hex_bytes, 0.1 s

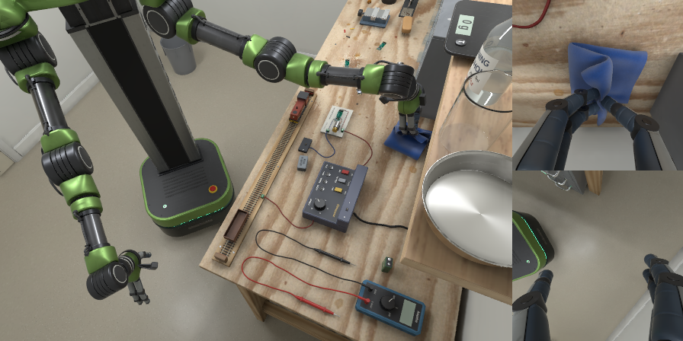R -472 1023 299, 0 100 0, 8 0 -100, 126, tips 0 -75 146, 12 74 147, -12 74 147. L 394 815 663, 27 94 -21, 59 1 81, 0, tips 0 13 146, 12 -5 147, -12 -3 148. Camera 1741, -9 83 55, 99 11 0

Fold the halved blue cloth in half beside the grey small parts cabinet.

80080080080080080000080080080080080080080080080081D82284B800800800FFF800800800800800800800800800
